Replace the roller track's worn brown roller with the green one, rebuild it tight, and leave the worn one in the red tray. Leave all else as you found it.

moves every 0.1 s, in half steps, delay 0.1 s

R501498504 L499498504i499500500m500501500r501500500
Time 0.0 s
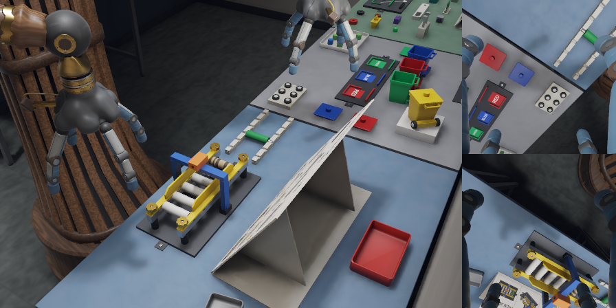C539 R428657442500600500569500573195t500390679i609500679m500609679r391500679e330551433 L556647537500600500431500427195t500610679i610500679m500390679r390500679e452584543

R502500502500506500500t500506500i494500500m500494500r506500500 L496500499500510500500t500494500i494500500m500506500r506500500
R508502499500516500500t500512500i489500500m500489500r511500500 L491504491500526500500t500488500i488500500m500512500r512500500
R512504498500526500500t500511500i489500500m500489500r511500500 L481510482500552500500t500489500i488500500m500512500r512500500
R516506498500534500500t500509500i489500500m500489500r511500500 L472516474500578500500t500491500i489500500m500511500r511500500
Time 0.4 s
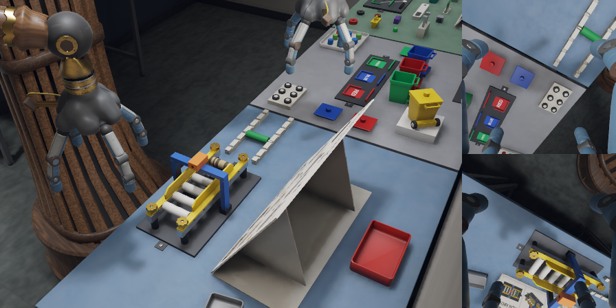C539 R429657441500600500577500564178t500401679i599500679m500599679r401500679e331553434 L554648535500600501417500444178t500599679i598500679m500402679r402500679e450587544

R522510495498544500500t500506500i489500500m500489500r511500500 L465522467498594500500t500494500i489500500m500511500r511500500
R527512492498552500500t500505500i489500500m500489500r511500500e529528508 L462522463498602500500t500495500i489500500m500511500r511500500e483532523
R529514494500558500500t500505500i489500500m500489500r511500500e532530510 L462522463500604500500t500494500i489500500m500511500r511500500e485530522
R531514490500562500500t500507500i489500500m500489500r511500500e530532512 L462522463500602502500t500493500i489500500m500511500r511500500e489530524
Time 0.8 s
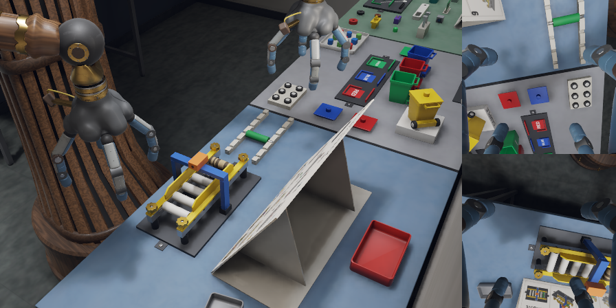C539 R435660439500600500595500530158t500409679i586500679m500586679r414500679e335559436 L546653526501600501402501518157t500591679i585500679m500415679r415500679e445596550

R531514492498564498500t500508500i489500500m500489500r511500500e530534514 L462522463498602502500t500492500i489500500m500511500r511500500e491528525
R531514492498564498500t500508500i489500500m500489500r511500500e532532514 L462522463498602502500t500492500i489500500m500512500r512500500e493526525
R531514492498564500500t500508500i489500500m500489500r511500500e534532515 L463522465498602500500t500491500i488500500m500512500r512500500e495524525
R531514492500564500500t500509500i489500500m500489500r511500500e534532515 L463520465498604500500t500491500i488500500m500512500r512500500e497522525
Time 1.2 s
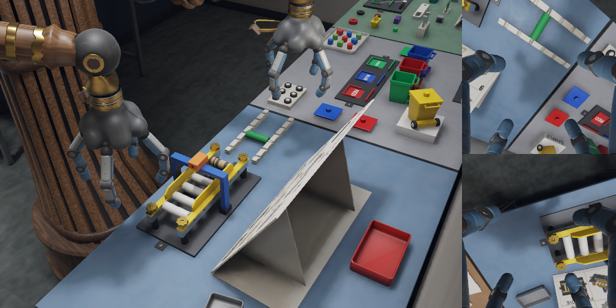C539 R442664437499600500598501480134t500419679i573500679m500573679r427500679e342566439 L538658517500600501444500583133t500581679i572500679m500428679r428500679e442603556

R531514492500564498500t500509500i488500500m500488500r512500500e534530515 L462520463498604500500t500491500i488500500m500512500r512500500e501520522
R533514489498562498500t500509500i488500500m500488500r512500500 L462522463498602502500t500491500i488500500m500512500r512500500e503516520
R531514490498562500500t500510500i488500500m500488500r512500500 L462522463498602502500t500490500i488500500m500512500r512500500e505514518
R531516492498564500500t500511500i487500500m500487500r513500500 L464520463498602500500t500488500i488500500m500512500r512500500e506512517
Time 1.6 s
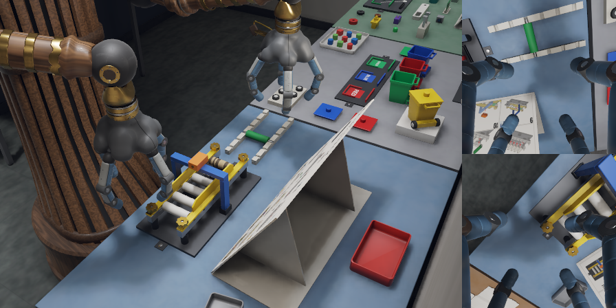C539 R449668434499600501577501436109t500430679i559500679m500559679r441500679e348572442 L529663508500600501522499598107t500569679i558500679m500443679r443500679e441608562

R531516492498564498500t500512500i487500500m500487500r513500500 L464520463498602500500t500488500i487500500m500513500r513500500e506510515
R531514492498564498500t500512500i487500500m500487500r513500500 L462520463498604500500t500488500i487500500m500513500r513500500e506506511
R531512490498564498500t500513500i487500500m500487500r513500500 L462522463498604500500t500487500i487500500m500513500r513500500e507504509
R531514492498564498500t500513499i487500499m500487499r513500499 L462520463498602500500t500487500i487500500m500513500r513500500e509502507
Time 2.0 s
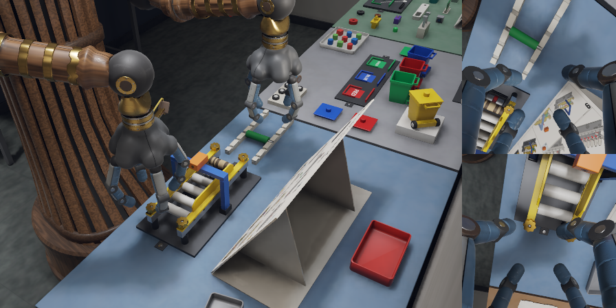C539 R456671431500600500536500407078t500446679i543500679m500543679r457500679e356577446 L521668499500600500586500552076t500553679i543500679m500458679r458500679e441610565

R531514492498564500500t500513499i487500499m500487499r513500499 L463520465498602500500t500487500i487500500m500513500r513500500e509502505
R531514492498562500500t500513500i489500500m500489500r511500500 L463520465498604500500t500487499i494500499m500506499r506500499e508500503
R531514492498562498500t500512500i495500500m500495500r505500500 L462520463498604500500t500487499i493500499m500506499r506500499e510496501
R529514492498560498500t500512500i496500500m500496500r504500500 L464520463498602500500t500488500e512494496
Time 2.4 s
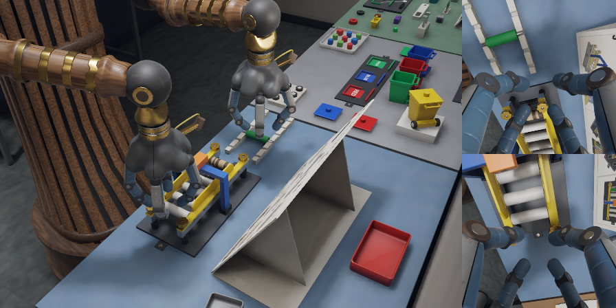C539 R464676428499600500481500402046t500464679i530500679m500530679r470500679e364580450 L512674489500600501594500465046t500534679i531500679m500469679r469500679e442611567

R522510495500546498500t500501500i496500499m500496499r504500499 L472516472498580500500t500499499i493500498m500507498r507500498
R512504498498524498500t500503498i490500496m500490496r510500496 L482508484498548500500t500499500i499500500m500502500r502500500
R506498499498512498500t500504500i499500500m500499500r501500500 L491502491498528500500t500499500
R502498502498508500500t500505499i497500499m500497499r503500499 L493500493498522500500t500493499i495500498m500505498r505500498e516496502
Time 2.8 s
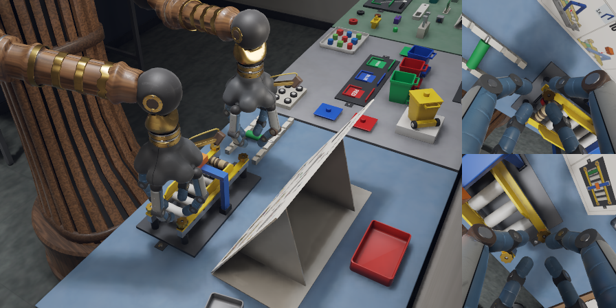C539 R467677427500600500464500407036t500468678i524500677m500524677r476500677e368582453 L508676485500600501576500435040t500532679i528500678m500473678r473500678e443611567

R502500502500508500500t500507498i493500497m500493497r507500497 L493500493498522500500t500499501i501500501m500499501r499500501e532498512
R504500501500508500500t500501500i503500501m500503501r497500501 L493504495498522500500t500499500i499500500m500501500r501500500e546500522
R506500501500510500500t500500501 L493504495498522500500t500496498i494500497m500506497r506500497e554498525
R507500503500510498500 L491504495498522500500t500499500i502500501m500498501r498500501e560494524
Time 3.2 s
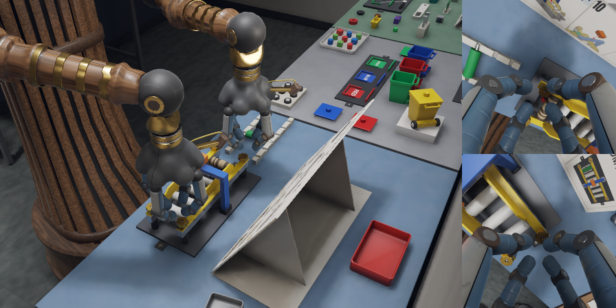C539 R468678427500600500456500410035t500472678i526500678m500526678r474500678e370582453 L506677482501600500561499421031t500527677i523500677m500477677r477500677e451612572

R504500501498510498500 L491504495498524502500e562488522
R502500500498510500500 L491504495498524502500e563484517
R504500501500512500500 L491502495498522502500e563480515
R506502501500512500500 L493502497500520502500m500499500r499500500e560476512
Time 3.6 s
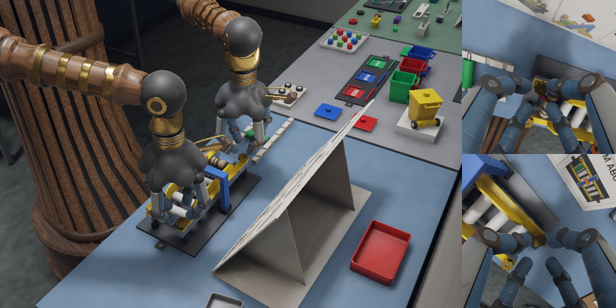C539 R469678426500600500448500414036t500472678i528500678m500528678r472500678e371582454 L504678480501600500546500411037t500528679i528500679m500472679r472500679e464609577

R504500501500508500500 L498500500500512502500
L501498504
hold
L498498502498500500500
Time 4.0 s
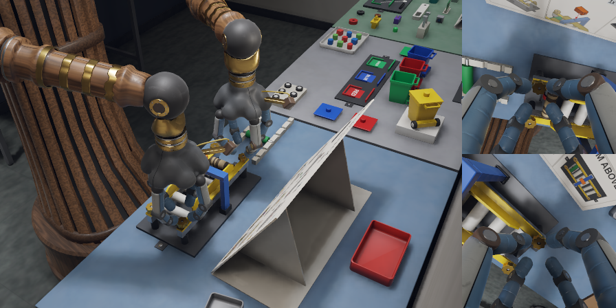C539 R470678426500600500446500416036t500472678i528500678m500528678r472500678e372582454 L504679480500600500543500410037t500528679i528500679m500472679r472500679e468608579

hold
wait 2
R499496504 L501496504
hold
R499496504
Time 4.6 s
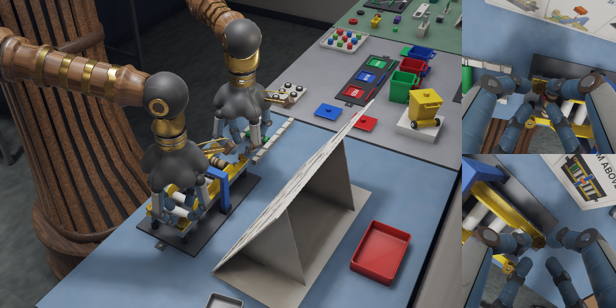C539 R470678426500600500447500415036t500472678i528500678m500528678r472500678e371582454 L504678480500600500543500410037t500528679i528500679m500472679r472500679e468608579

L499498504
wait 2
L500496502
Re510502501 Le511498494
R499496504e508508497 Le512506496
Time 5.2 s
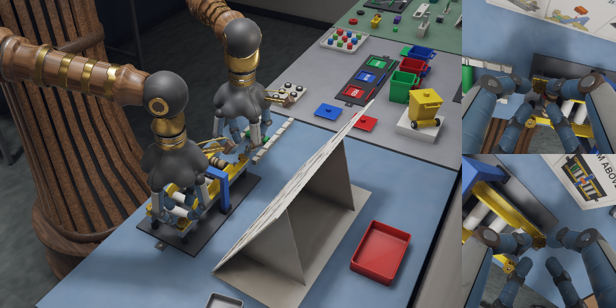C539 R470678426500600500447500415036t500472678i528500678m500528678r472500678e371583454 L504678480500600500543500410037t500528679i528500679m500472679r472500679e468609579

Re505512495 Le509514495
Re505516493 Le507520493
Re505520493 L501496504e509524493
Re505522491 Le509526493
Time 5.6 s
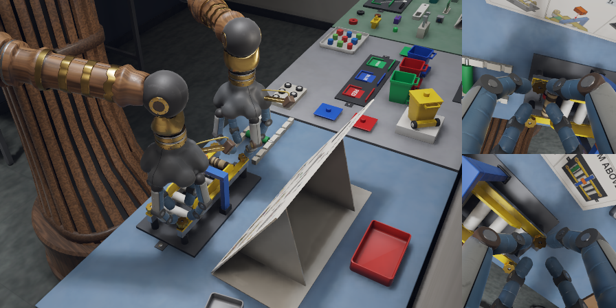C539 R470678426500600500447500415036t500472678i528500678m500528678r472500678e370587452 L504678480500600500543500410037t500528679i528500679m500472679r472500679e469614580

R500496502e505522491 Le509528491
Re505524491 Le510528488
Re505524493 Le510526488
R498498502e507522493 Le510524488
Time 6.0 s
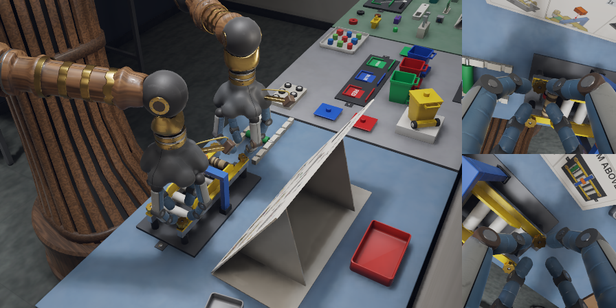C539 R470678426500600500447500415036t500472678i528500678m500528678r472500678e368593450 L504678480500600500543500410037t500528679i528500679m500472679r472500679e470622579

Re507518495 L498498502e508520489
Re510516497 L498500502e508514489
Re510510499 Le507508491
R501500504 L500500502
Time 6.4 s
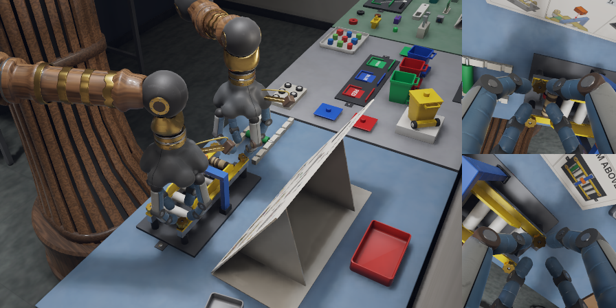C539 R470678426500600500446500416036t500472678i528500678m500528678r472500678e367596448 L504678480500600500543500410037t500528679i528500679m500472679r472500679e471627579

hold
hold
hold
hold
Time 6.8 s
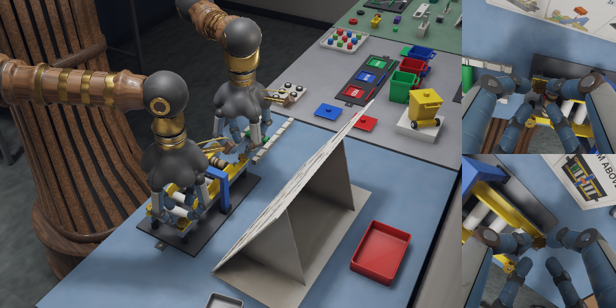C539 R470678426500600500447500415036t500472678i528500678m500528678r472500678e368596448 L504678480500600500543500410037t500528679i528500679m500472679r472500679e472627578

L499500504
R499498504
R497498505 L499498506 B501499500
R495498507 L497498507 B502499501
R495498507 L495498507 B503498501
R495498509 L495498507 B504498501
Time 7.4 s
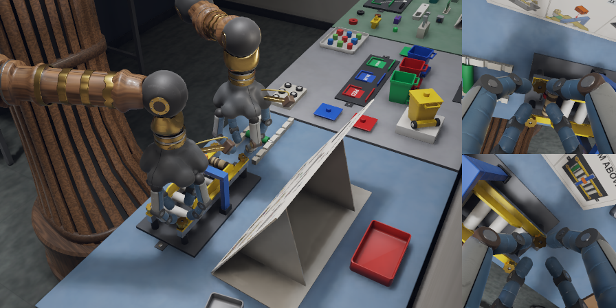C539 R470678427500600500447500415036t500472678i528500678m500528678r472500678e367597448 L504678480500600500543500410037t500528679i528500679m500472679r472500679e471628578

R493498509500502500500 L495498507 B504498501
R491500509 L495500509 B504498502
R492498511 L494498513500502500500 B505497502
R490496514 L492498513 B506497502
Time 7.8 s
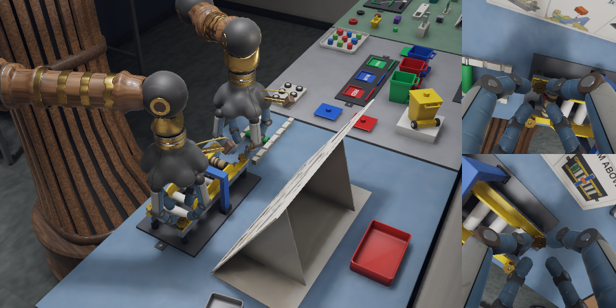C539 R470678427500600500446500416036t500472678i528500678m500528678r472500678e367598445 L504678480500600500543500410037t500528679i528500679m500472679r472500679e471629578

R490498512 L492500511 B506496502
R490500514 L492500513 B507496502
R488498516500502500500 L492498515 B508496502
R488498516 L492498513500502500500 B508496502
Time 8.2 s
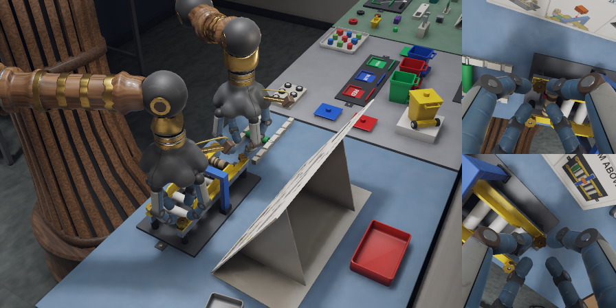C539 R469678426500600500446500416036t500472678i528500678m500528678r472500678e366600442 L504678480500600500543500410037t500528679i528500679m500472679r472500679e471631578

R488498516 L490498516 B508495503
R486498518500502502500 L486500518 B509495503
R485498520 L486500518 B510495503
R484500518e492504497 L488498516500502500500 B510494503
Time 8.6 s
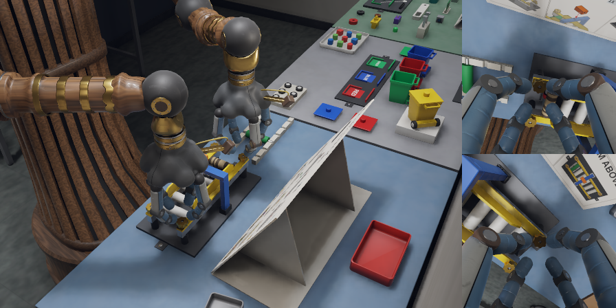C539 R469678427500600500446500416036t500472678i528500678m500528678r472500678e366602439 L504678480500600500543499410037t500528679i528500679m500472679r472500679e471633577

R484498518500502500500e489504495 L488498518 B510494504
R483496521e490506499 L486500518 B511494504
R483498523 L485498520500502500500 B511494504
R483498523500502500500 L485500522 B512493504
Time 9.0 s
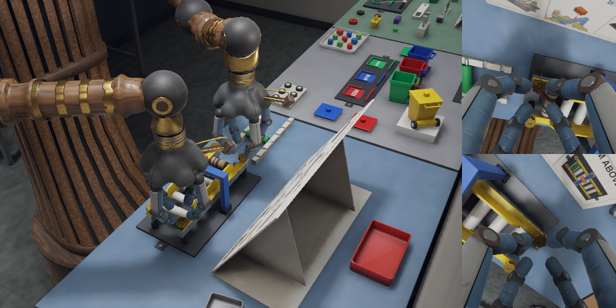C539 R469678426500600500446500416036t500472678i528500678m500528678r472500678e365603433 L504678480500600499543499410037t500528679i528500679m500472679r472500679e471636576

R481498525 L485500522 B512493504
R481500523 L485498520500502500500 B512493504
R481500525500502500500 L483498521 B513493504
R479498525 L483500523502502502500 B514493504
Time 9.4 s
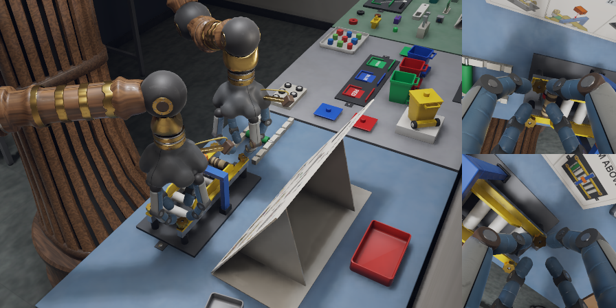C539 R469678426501600500446500416036t500472678i528500678m500528678r472500678e364606428 L504678480501600499543499410037t500528679i528500679m500472679r472500679e470639575

R479498523500502502500e490504501 L485500522502502502500 B514493504
R481500525500502502500e490502501 L483500523500502500500e496506517 B513492504
R480498527 L483498525500502500500e499506518 B514492505
R478498527500502500500 L481498525500502500500e496506517 B514492505
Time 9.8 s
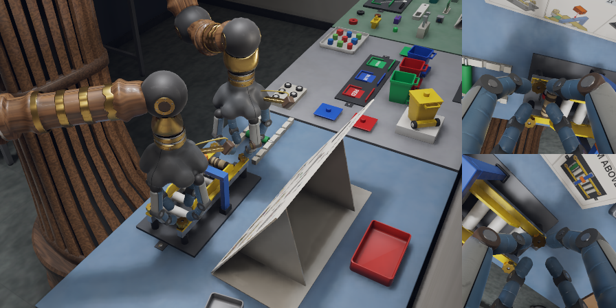C539 R469678426500600500446500416036t500472678i528500678m500528678r472500678e365608422 L504678480501600499543499410037t500528679i528500679m500472679r472500679e470641574

R480498527 L481500525e494506517 B514492505
R478498527500502502500 L483498525500502500500e501506518 B514492505
R478498527500502502500 L483498525e513502522 B515492505
R478498527500502500500 L481500525502502502500e520498525 B515492504
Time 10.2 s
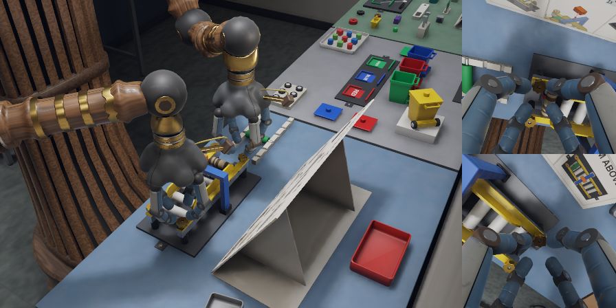C539 R469678426500600499446500416036t500472678i528500678m500528678r472500678e365611416 L504678480501600499543499410037t500528679i528500679m500472679r472500679e472643574

R478500527500502500500 L483498525500502502500e520496527 B515491504
R478500527 L481498525500502502500e518498528 B515491505
R478498527500502500500 L482500527500502500500e518498526 B515492505
R478498527 L482500527e516496526 B515492505
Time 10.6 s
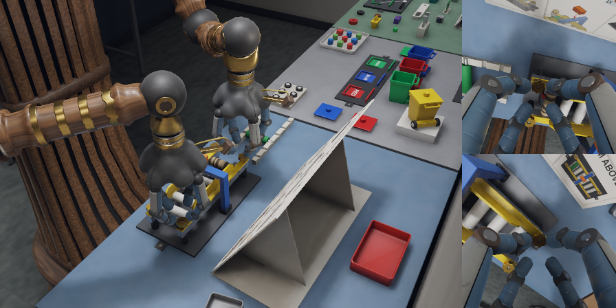C539 R469678426501600499446500416036t500472678i528500678m500528678r472500678e366613410 L504678480501600499543499410037t500528679i528500679m500472679r472500679e477643575

R478498529500502502500 L482498527500502502500e516496524 B515492505
R478498527 L481498525e515496522 B515492505
R478500527502502500500 L483500525502502502500e513496522 B515491505
R478500527500504500500 L483500525e511496523 B515491505
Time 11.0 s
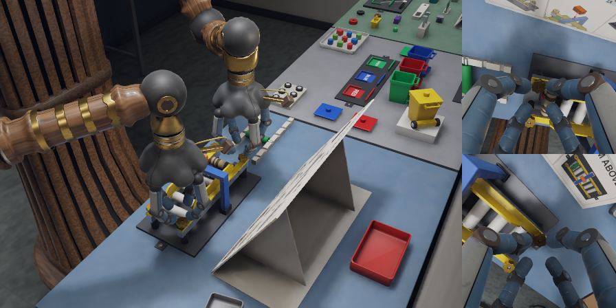C539 R469678426501600500446500416036t500472678i528500678m500528678r472500678e367616405 L504678480500600500543499410037t500528679i528500679m500472679r472500679e481643576

R477498525 L481500523500502500500e509498523 B515492505
R478498527500502502500 L481498525500502500500e507498523 B514492504
R480498527 L482498527500502502500e507498521 B514492504
R479498525 L481498525e507498519 B514492505
